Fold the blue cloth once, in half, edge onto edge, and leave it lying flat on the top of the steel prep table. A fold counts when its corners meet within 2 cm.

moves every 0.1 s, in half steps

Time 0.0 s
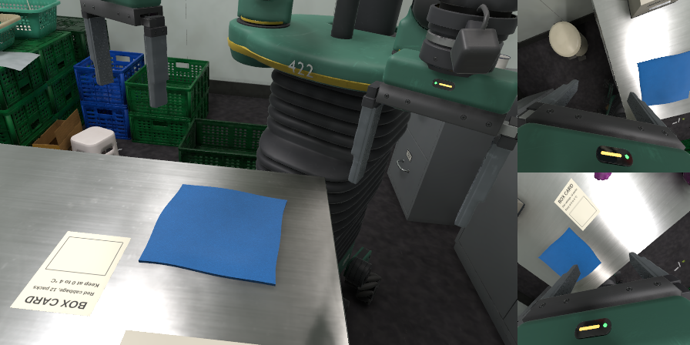C533 R455557385500600500419500558110e489460449 L545564337500600500419500558110e569454400

R500498503500500500493 L500496503500500500493
R504500505500492500500 L495500512500504500500
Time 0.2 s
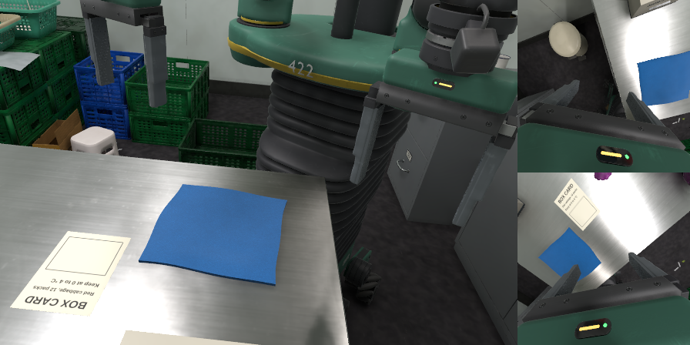C533 R455557385500600500418500558103e489460449 L545564337500600500419500559103e569454400

R509506508498480501486 L485504529499512498487
R516512513498468501500 L476508542497518500500
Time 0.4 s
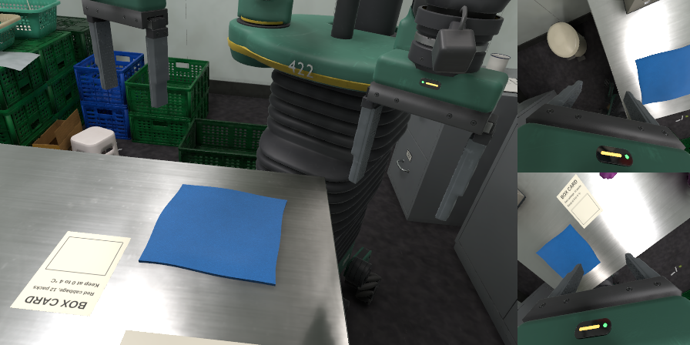C533 R456558385499600500413500550093e490459450 L543565341500600500422501563093e569454401

R520516514500458503487 L471512552497522500488
R523518514498452504500 L467516560496526498500
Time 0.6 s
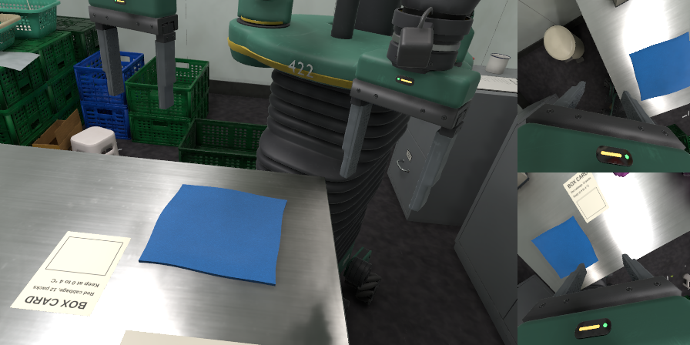C533 R459560387498600499406499535080e490458451 L540567346501600498428501570081e569453404

R526524515497446503485 L463518564496530498485
R526528517498442504500 L461522565497532500500
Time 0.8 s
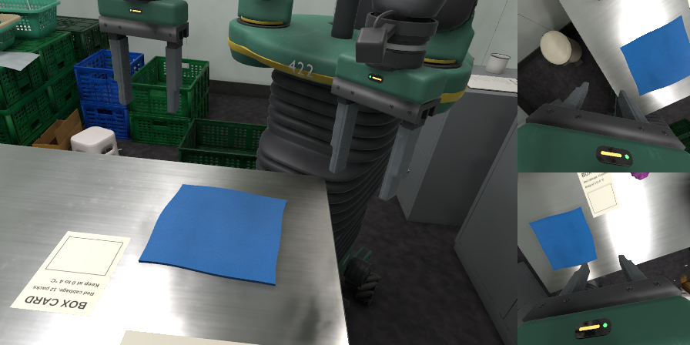C533 R461563388498600498401498514065e490457452 L536569353501600497437503577066e568452407

R526532517498438504484 L459526569497534500484
R527536516498434504500 L459528569496536498500
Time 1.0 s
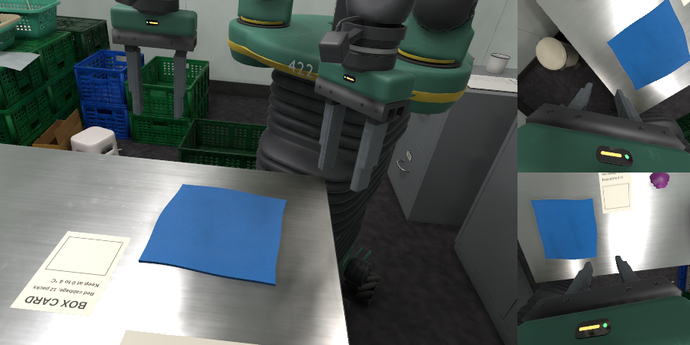C533 R463566389497600497400496497051e491457453 L532572359501600496444504583052e567451409

R527540516498432504484 L461532568496538498484
R526542515497430505500 L461536565496538498500
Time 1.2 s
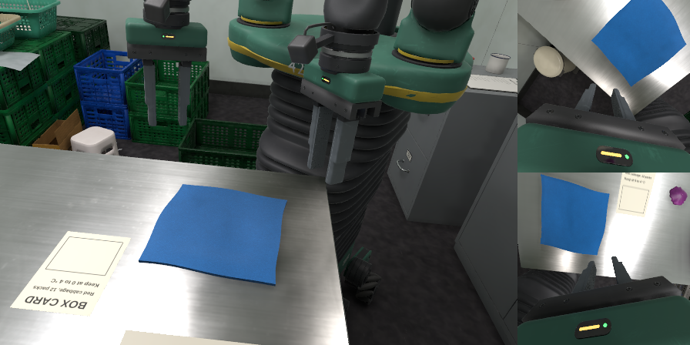C533 R466571391496600496404495471036e490456454 L528575366501600494457506590037e565451410

R526546515495430504489 L464536563496538498489
R525546513498432504500 L466538558496536498500
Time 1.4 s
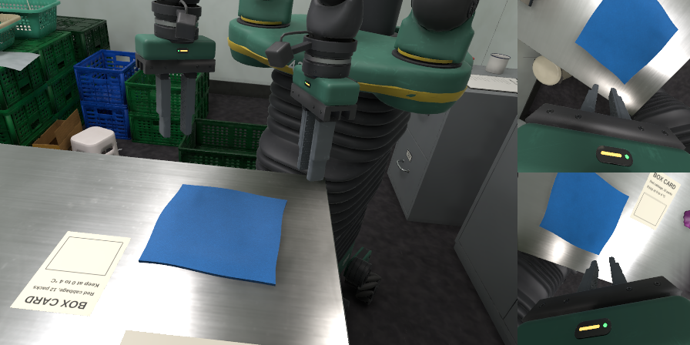C533 R470578393496600493419492442025e489457454 L523581374501600492474508596026e562452411

R523548512498434504500 L468538554497536500500
R520548511498438504500 L471538549497534500500
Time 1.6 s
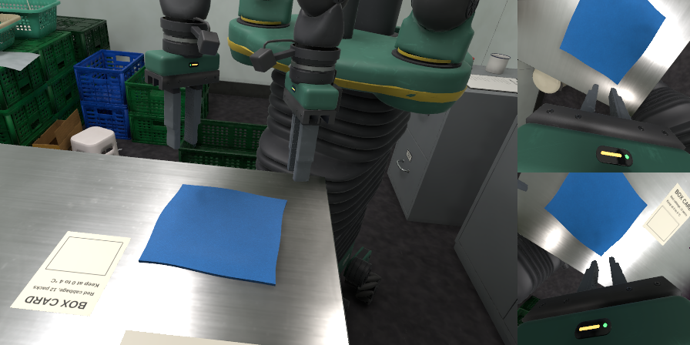C533 R472583394496600492435491424025e487458453 L520585380500600491487509599026e558453412

R520546511498440504500 L474538543497532500500
R518544508497444503500 L477536538496530498500
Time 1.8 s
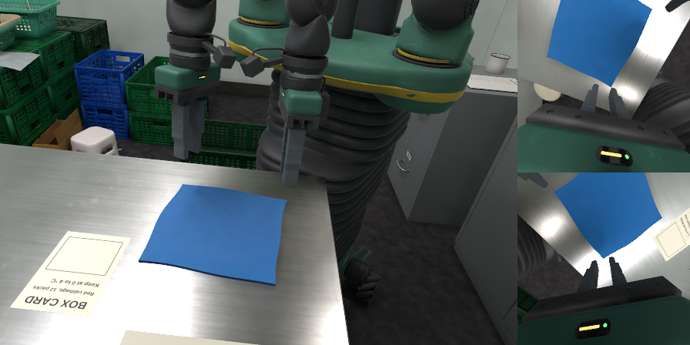C533 R474588394497599490454490412025e486460451 L517590384499599490498510599026e554454412

R515540508497450503500 L482534534497528500500
R511534506497458503500 L487528527497524500500
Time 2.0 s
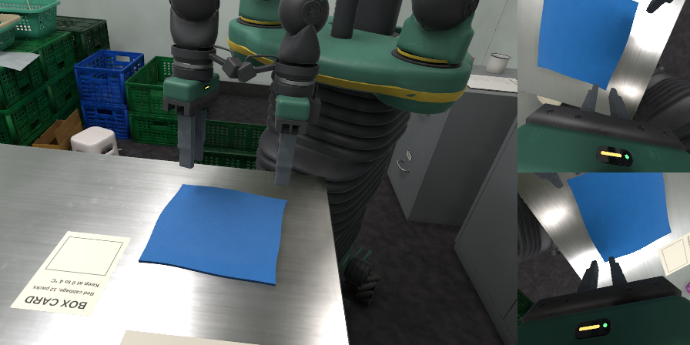C533 R475593395498599489471489405025e483462449 L515594387499599489508511599026e550456412

R511530506498466501500 L490524522499518498500
R507520505500478503500 L493516514499512498500
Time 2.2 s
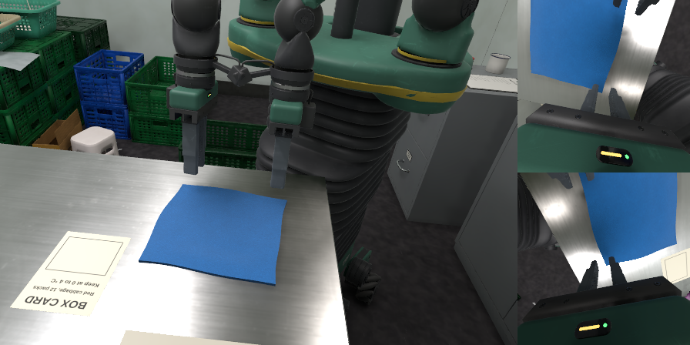C533 R476596395498599488480488403025e482463448 L514596389499599488513512598026e547458413

R504506502498490501500
hold
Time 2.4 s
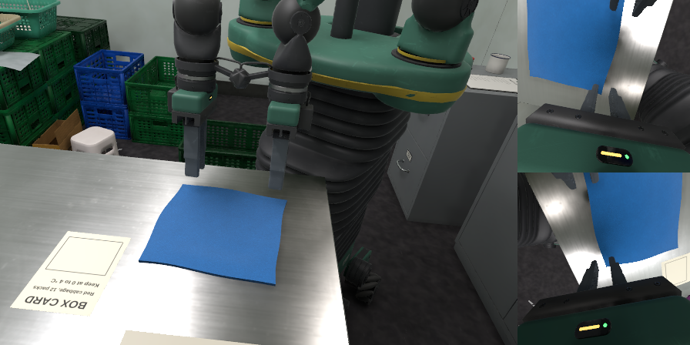C533 R476597396498599488485488402025e482464447 L514597389499599488516512598026e546459413

hold
hold
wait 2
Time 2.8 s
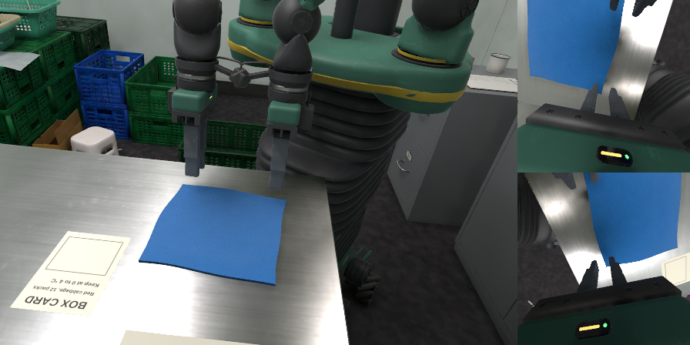C533 R476597396498599488484488402025e481464448 L514597389498599488516512598026e546459413

R501494502 L503496503
L503494503
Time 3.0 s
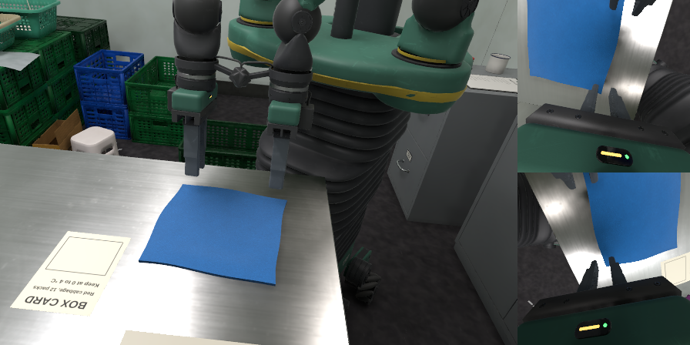C533 R476596396498599488484488402025e482464448 L514596390498599488516512598026e546458413

hold
hold
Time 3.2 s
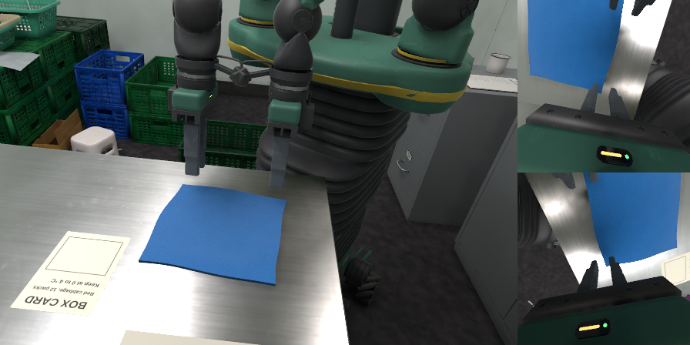C533 R477596396498599488484488402025e482464448 L514596390498599488516512598026e546458413

R501500502 L500500500
R500514497 L500514494
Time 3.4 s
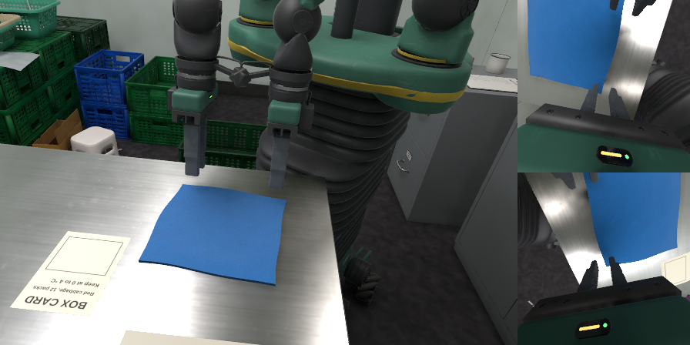C533 R477597396498599488484488402025e482464448 L514597389498599488516512598026e546458413

R500526494501500502500 L499528490
R501532492 L499532490501500502500
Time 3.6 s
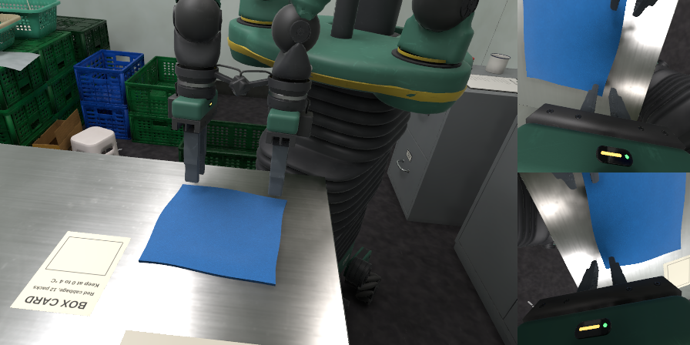C533 R476599395498599488484488402025e481466445 L514600389499599488516512598026e544461412

R500530494 L499528493
R502520499 L500522497498500501500
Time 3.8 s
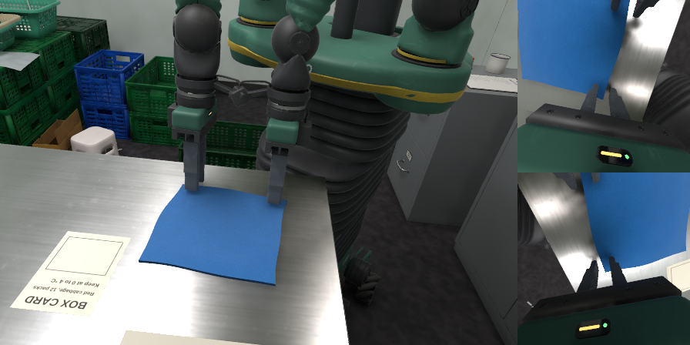C533 R476604394498599489484488402025e481468443 L513604387498599489516512598026e541463410

R501512502 L501514502
hold
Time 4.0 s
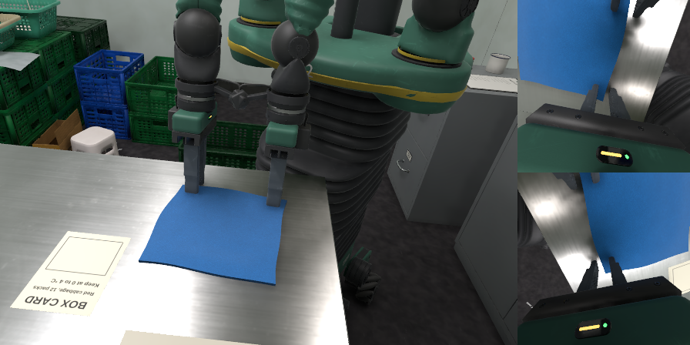C533 R476605394498599488484488402025e481469442 L513605387498599488516512598026e540464410

hold
R501502502500500500492 L501504502500500500492
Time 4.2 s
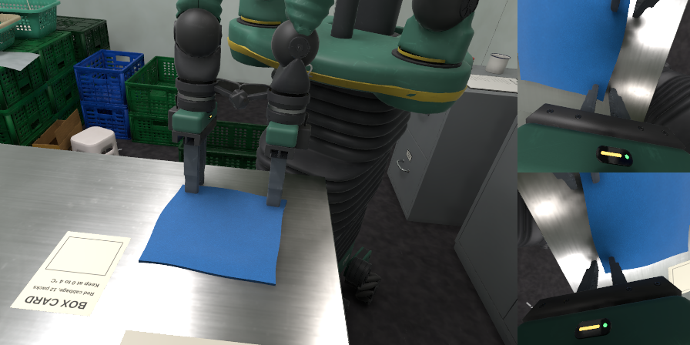C533 R476605394498599488484488402025e481469441 L513605387498599488516512598026e540464411

R500504500500500500484 L502506499500500500484
R499504496
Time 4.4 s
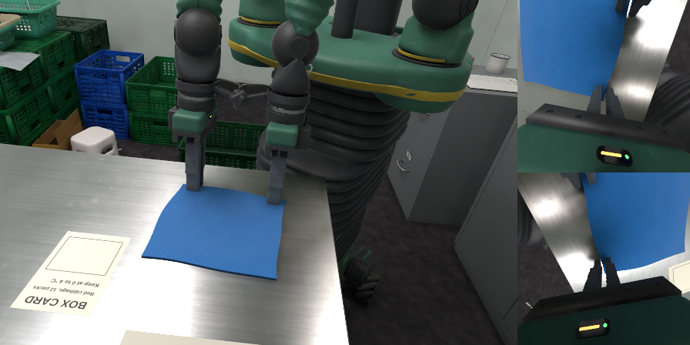C533 R476605394498599488484488402011e481470441 L513605388497599488516513598012e539464410

R502504496500500500495 L502504496502500499494
R502506496500500500495 L502506496502500499494
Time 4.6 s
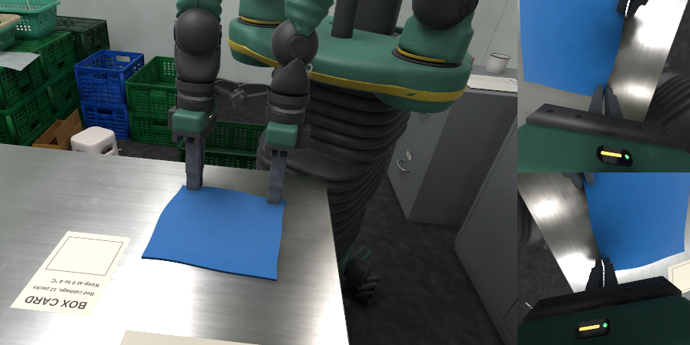C533 R476605394498599488484487402005e481470441 L513605387498599488516512598008e540464410

L502508496
R500508497 L502506496
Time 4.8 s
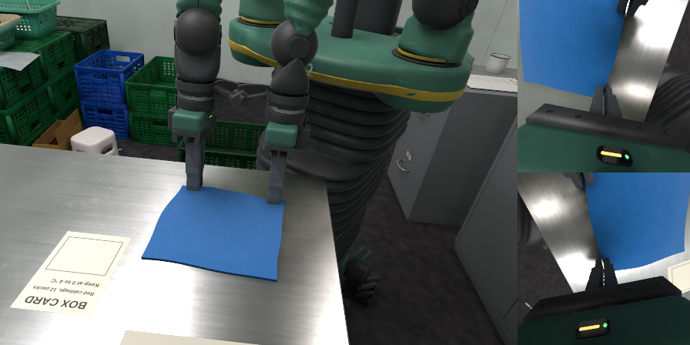C533 R476605394498599487484487402005e481470441 L513605387498599488516513598006e539465410

R500506494 L502506496
R500502497503500500490 L502502496
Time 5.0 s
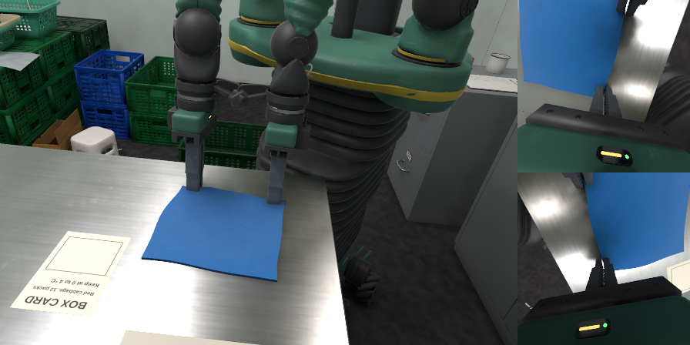C533 R476604393498599488484487402004e481470441 L513605387498599488516512598006e540465410

R500498497 L502496496501500502490
R501490502503500500500 L503488497503500500500
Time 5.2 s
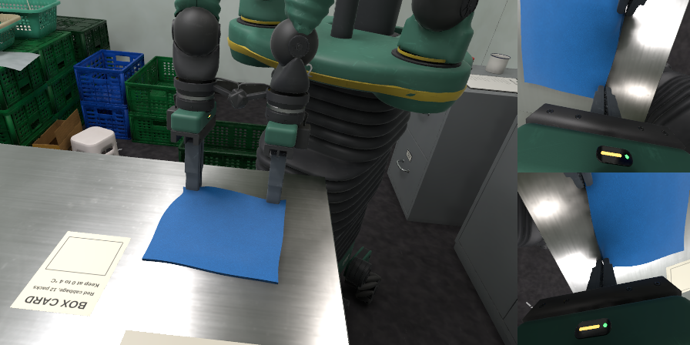C533 R476604393498599488484488402002e481470442 L513604386498599488516512598003e540464410

R503478503504500499500 L504478502504500499500
R503460503506500500500 L504462505506500500500
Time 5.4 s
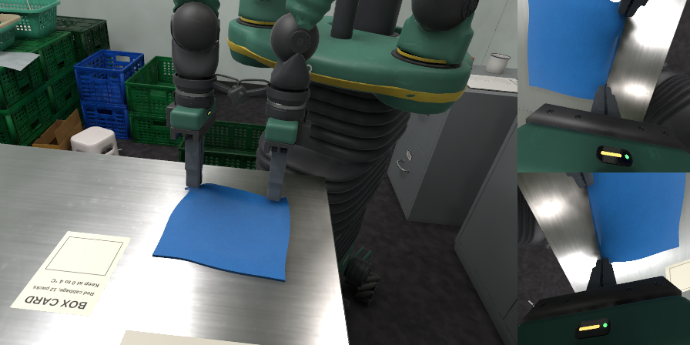C533 R476601393499600490484490402002e481469443 L513601386498599490516510598002e543463409

R501446502506500500500 L504450505507500499500
R501442502507500499500 L503444500507498499500
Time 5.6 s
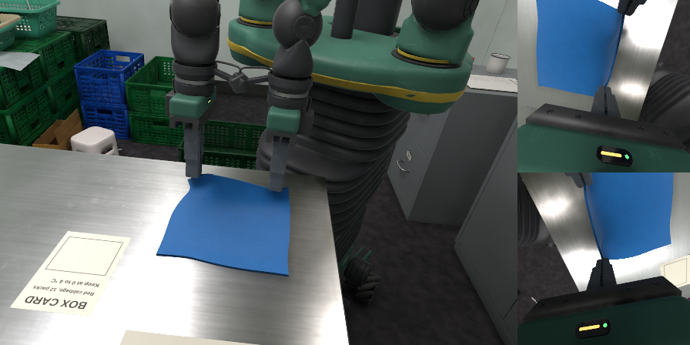C533 R476597393498600492485491402002e481466445 L513597387498600492516509598002e548460408

R502448499507500499500 L502446499507500499500
R500468500504500499500 L500466500
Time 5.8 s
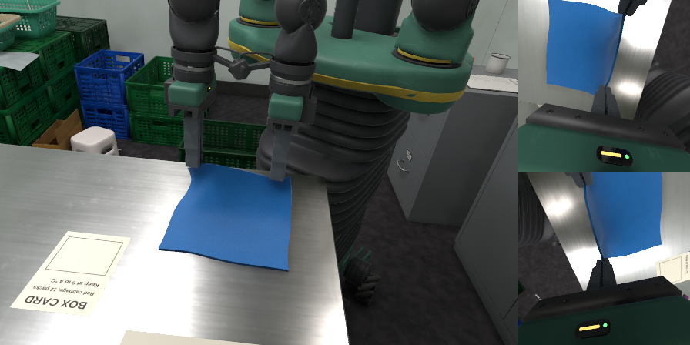C533 R476591393499600494485494401002e481464448 L513590386498600494516506599002e553457408

hold
R500496503 L501498502
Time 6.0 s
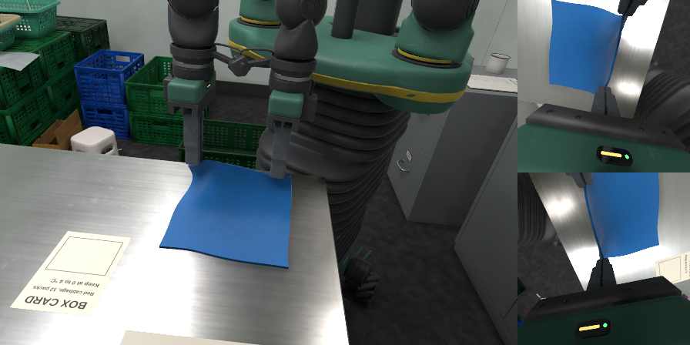C533 R476590393499600495485495401002e481463448 L513590386498600495516505599002e554456407

hold
hold
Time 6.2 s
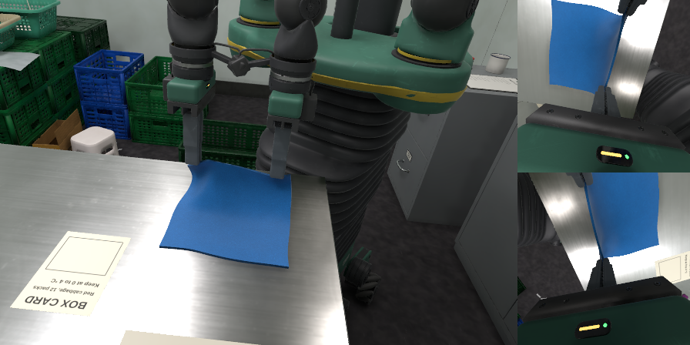C533 R476590393499600495485495401002e481463449 L513590386498600495516505599002e554456407

R499486469507502499500 L501486470506500498500
R498478436511502498500 L499476440511500498500
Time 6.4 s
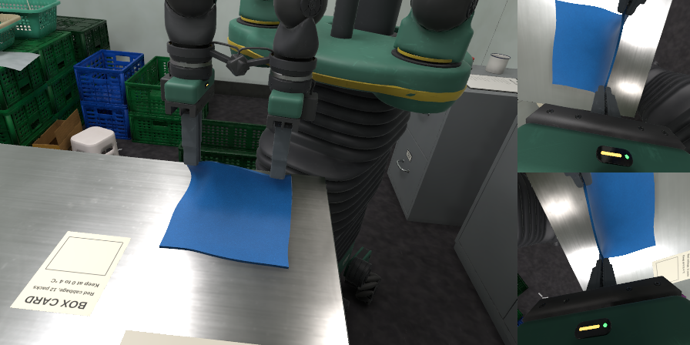C533 R476588389500600498484498401002e481464447 L513588382499600497516503599002e555457406

R499480419514500498500 L499480422514500498500
R499486416514500498500 L498488418514500498500
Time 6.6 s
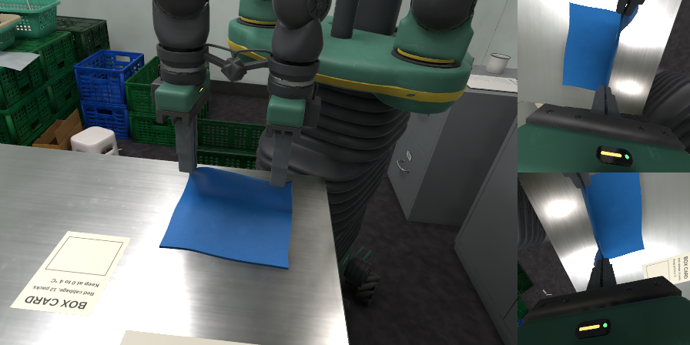C533 R476587380501600504484504401002e480470442 L513587374500600503516497599002e557459400

R497500418514500498500 L499502419514500498500
R497518420513500500500 L498516425514500498500
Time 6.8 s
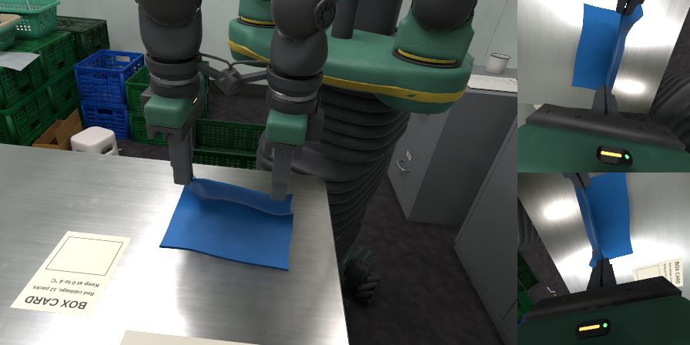C533 R475587373502600508484508402002e480478435 L512587367501600507516493598002e558463393

R497534429508500501500 L499532432509500498500
R497540439 L499540440
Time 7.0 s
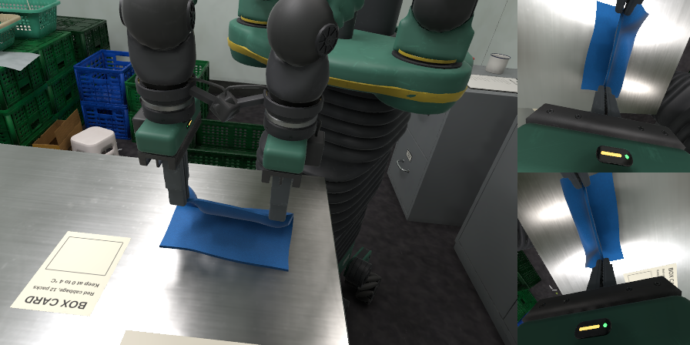C533 R475590365502599513484513402002e481490428 L512590359502599512516488598002e557469386

R498540452493500501500 L499540453494500502500
R496538461487500503500 L498536464489500502500
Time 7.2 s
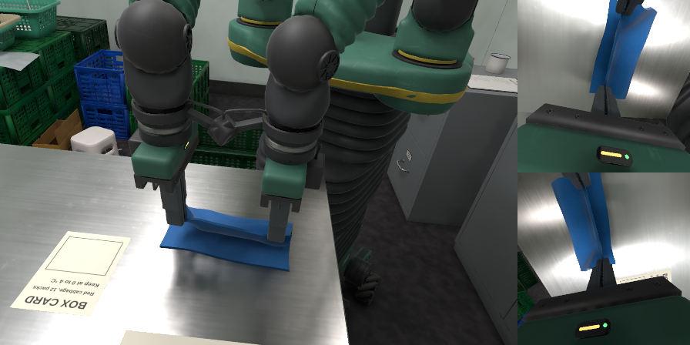C533 R475596358502599511484511402002e482497424 L512596352501599510516490598003e556474382

R497532469486500502500 L499532472486500502500
R498528473489500502500 L498528476487500500500
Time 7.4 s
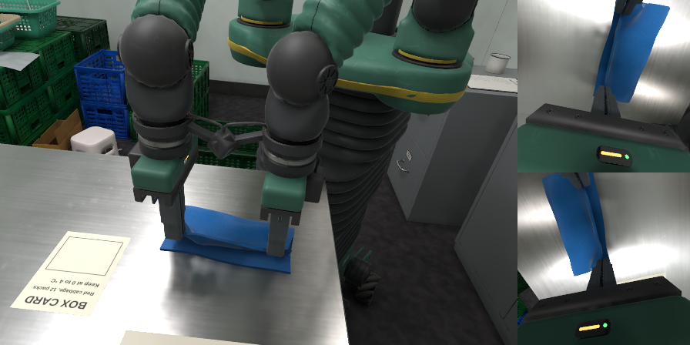C533 R475600355501600507484507401002e482501423 L512600349500600506516494599003e555476381

R497518481491500502500 L498518486493500501500
R496510493496500501522 L499508493496500501522
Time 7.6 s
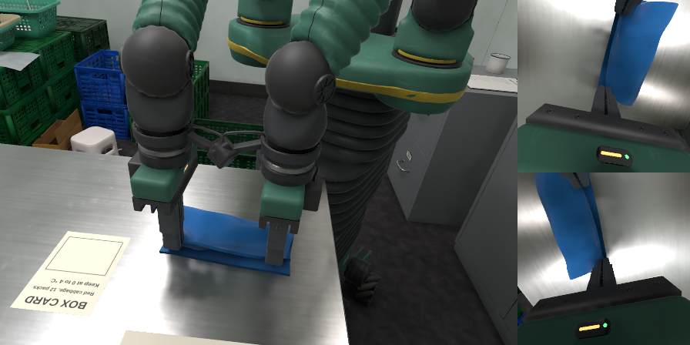C533 R474602353500600504484504401002e483503422 L511602348500600504516496599003e554477381

R499500498
R500496500 L501498502
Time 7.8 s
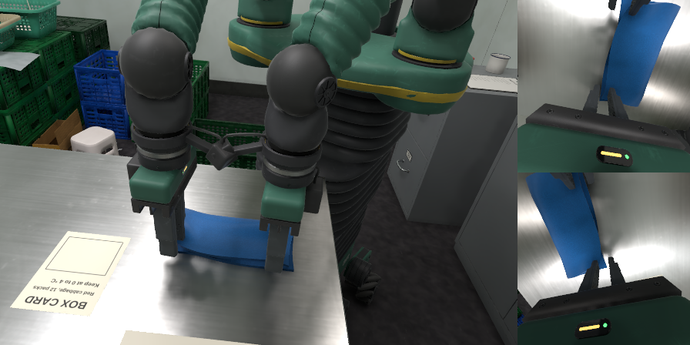C533 R474602353501600504484504401022e482503422 L512602348500600504516496599021e554478381

L498494501500500500500
hold
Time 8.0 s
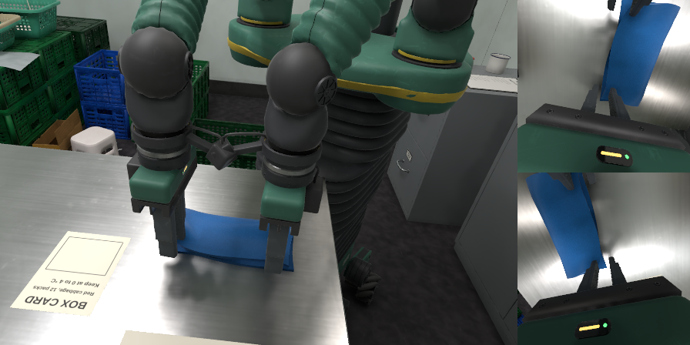C533 R474602353500600504484504401024e483503422 L512602347500600504516496599025e554478381

hold
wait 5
R500496506
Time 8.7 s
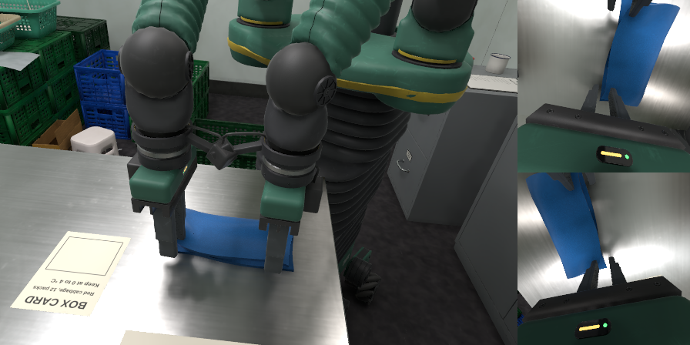C533 R474602353500600504484504401024e483503422 L512602347500600504516496599025e554478381

hold
hold
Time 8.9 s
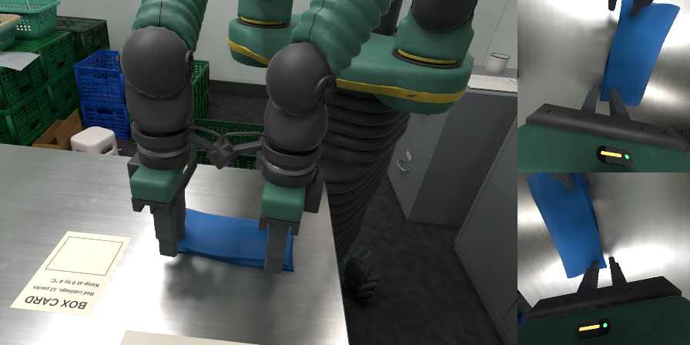C533 R474602353500600504484504401024e482503422 L512602347500600504516496599025e554478381

hold
R498484501 L498484501
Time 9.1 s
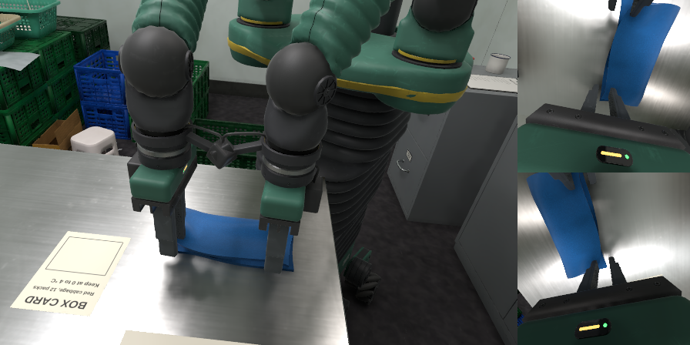C533 R474602353500600504484504401024e482503422 L512602347500600504516496599025e554478381

R498468501498500501526 L498468501498500501526
R498446504497500500500 L504446505497500500500
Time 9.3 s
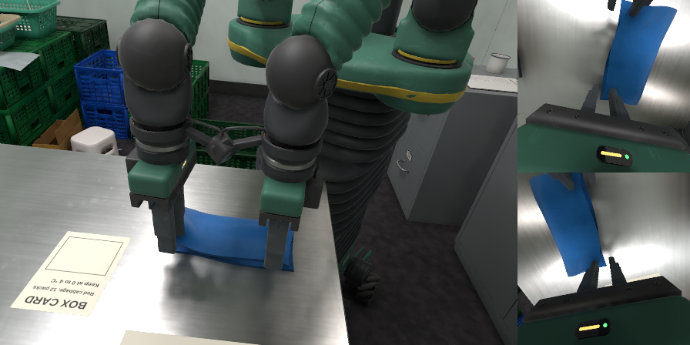C533 R474600353500600504484504401024e483501423 L511600347500600504516496599025e555476382

R496430511497500500540 L509428508497500500540
R491414521497500500538 L514414517497500500540
